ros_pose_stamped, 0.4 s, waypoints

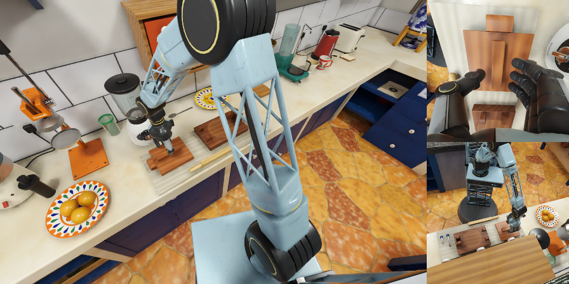R 573 316 101, 0 0 -100, 92 39 0, 52, tips 0 -39 175, 30 36 178, 0 36 178, -30 36 178. Camera 14 189 795, 61 -12 -78, -20 -98 0
pose: {position: {x: 0.5728, y: 0.3163, z: 0.1014}, orientation: {x: 0.553, y: 0.833, z: 0.001, w: 0.000}}
gripper: {position: 0.0516}
thumb: {thumb_x: 0.0000, thumb_y: -0.0386, thumb_z: 0.1754}
index: {index_x: 0.0303, index_y: 0.0360, index_z: 0.1778}
middle: {middle_x: 0.0000, middle_y: 0.0363, middle_z: 0.1779}
ring: {ring_x: -0.0303, ring_y: 0.0363, ring_z: 0.1778}

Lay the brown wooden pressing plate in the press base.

pose: {position: {x: 0.5723, y: 0.3146, z: 0.0865}, orientation: {x: 0.553, y: 0.833, z: 0.002, w: 0.000}}
gripper: {position: 0.0450}
thumb: {thumb_x: 0.0000, thumb_y: -0.0336, thumb_z: 0.1754}
index: {index_x: 0.0303, index_y: 0.0311, index_z: 0.1778}
middle: {middle_x: 0.0000, middle_y: 0.0313, middle_z: 0.1779}
ring: {ring_x: -0.0303, ring_y: 0.0313, ring_z: 0.1778}
